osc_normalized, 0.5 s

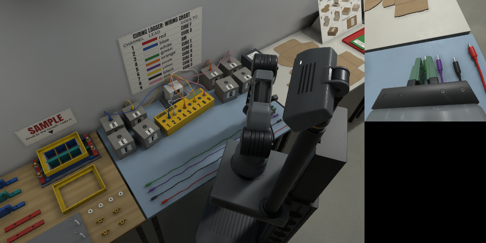R 10 -448 34, -52 -69 -50, -80 60 0, 10. Base. Camera 79 667 1242, 24 -57 -78, -94 -34 -4

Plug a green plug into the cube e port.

[0.076, 0.037, 0.445, -0.035, -0.002, -0.053, 1.00, 0.000, 0.000, 0.000]
